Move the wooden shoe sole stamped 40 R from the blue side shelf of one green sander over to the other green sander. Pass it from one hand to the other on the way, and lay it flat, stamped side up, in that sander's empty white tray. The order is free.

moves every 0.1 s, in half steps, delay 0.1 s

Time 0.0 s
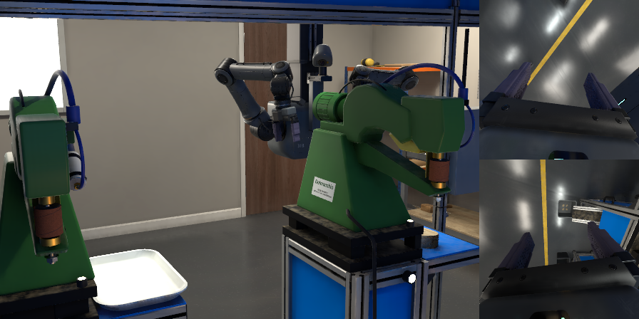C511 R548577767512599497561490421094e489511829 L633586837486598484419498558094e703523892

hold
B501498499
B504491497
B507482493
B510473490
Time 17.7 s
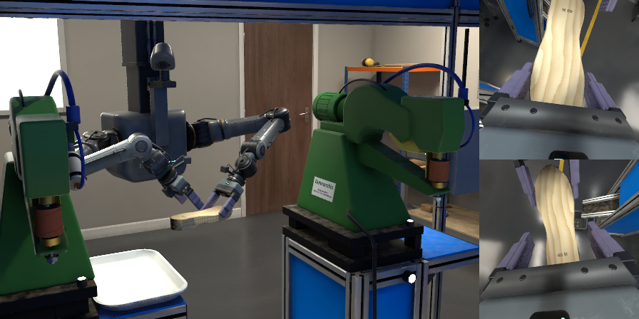C511 R457622697550578538563497423094e353590659 L474637713443567453436499577087e543563812

hold
hold
hold
hold
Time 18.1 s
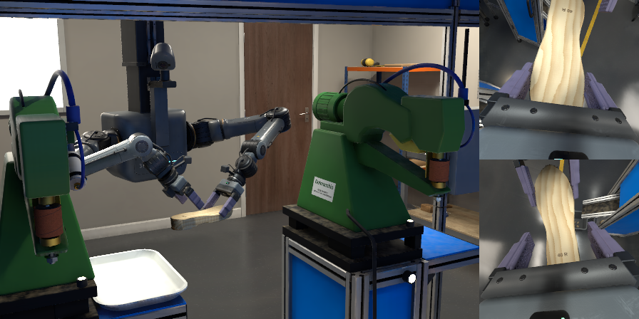C511 R457622698550577538563498422094e353590660 L474637713443567453436499577087e543563812

hold
R503516503498500494500
R507532508495498488500
R512544514497498490500
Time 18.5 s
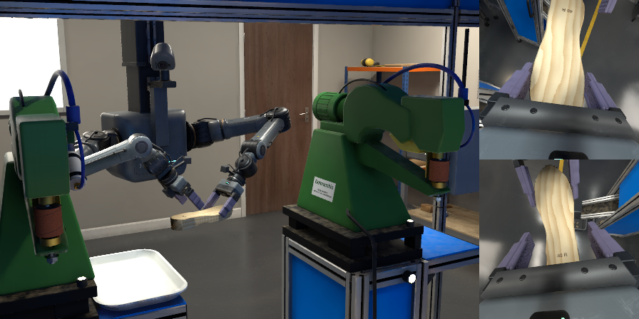C511 R457623698552577538563496422094e352591660 L474637713443567453436499577087e543563812

R517548514498500494500
R518542511
R512532508
R508522506
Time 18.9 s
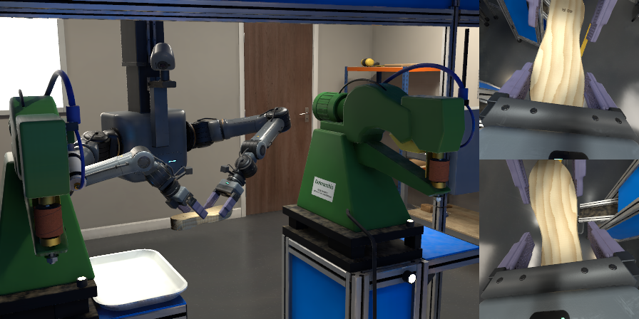C511 R460633701555575536563491423094e352597661 L474637713443567453436499577087e543563812

R505514503
R503508500
hold
hold
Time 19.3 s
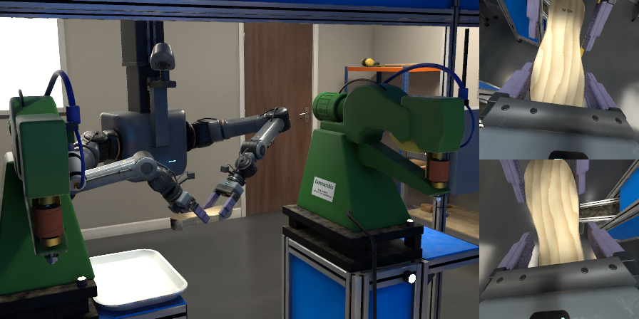C511 R461636701555575536563491423094e353599661 L474637713443567453436499577087e543563812

R500500500500498500460
R500500500500498500460
R500498500500500500460
hold
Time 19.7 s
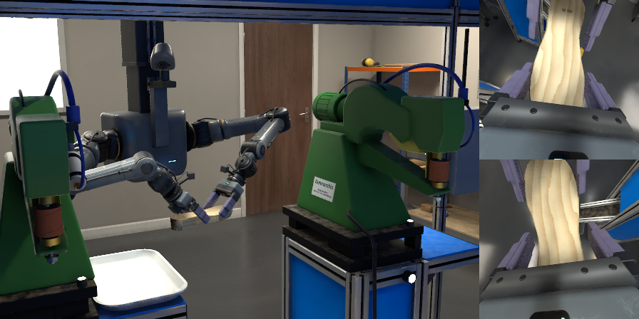C511 R462636701555575537564491424089e353599661 L474637713443567453436499577087e543563812

R500500500500500500460
R500500500500500500460
R500500500500500500490
R500500500500500500490
R500500500500500500490
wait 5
L500500500500500500514
hold
hold
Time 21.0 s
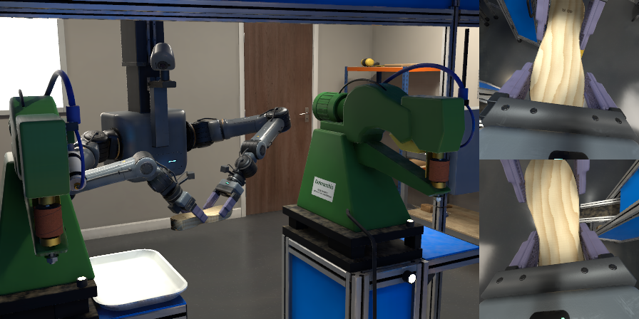C511 R461636701555575537564491423068e353599661 L474637713443568453436499577087e543563812

hold
hold
hold
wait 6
L500492500
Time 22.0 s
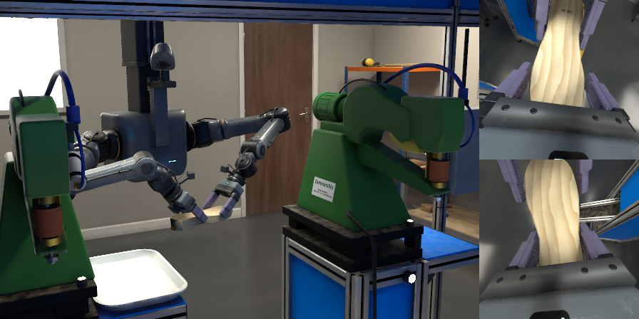C511 R461636701555575537564491423068e353599661 L474637713443567453436499577094e543563812

L500478503
L507458508
L513438512
R498496491500506500500 L528434523
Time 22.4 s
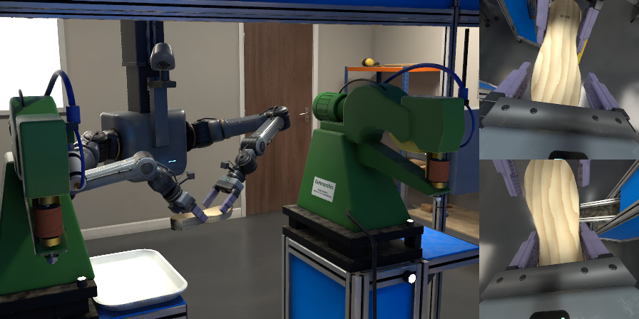C511 R461636701555575537564491423068e353599661 L475632714443567453436499577094e542561814

R489490475500514500500 L551448538
R476482457502526499500 L569466549
R463478442503536500500 L577480553e491504579
R454474431503542500500 L574488550
